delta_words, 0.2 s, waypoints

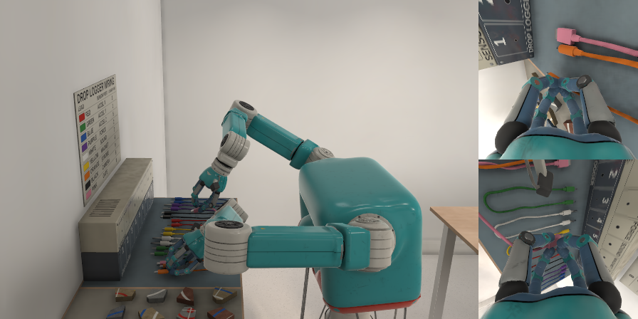R -114 520 1226, -50 86 -1, -62 -35 70, 8, tips 0 -16 122, 6 0 117, 0 5 116, -17 0 122. L -172 624 1045, -74 64 -19, 27 55 79, 0, tips 0 7 120, 5 0 120, 0 -4 119, -8 0 121. Base. Camera 650, 0 29 96, 100 -2 0

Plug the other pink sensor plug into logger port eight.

R away 21 close 8t499513493i491500494m500492496r524506484 L down 10 near 3 tipaway 0t500483488i474500478m500524479r528500476
